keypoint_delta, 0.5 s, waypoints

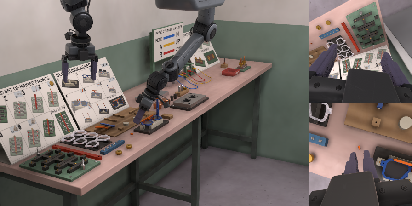R -85 709 2003, -46 89 0, 6 3 100, 15. L -274 409 1623, -10 99 10, -90 -5 -44, 94. Base. Camera 776, 0 30 95, 100 1 0

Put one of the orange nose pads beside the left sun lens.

R475553496494497499489495499 L500500500 B500500500
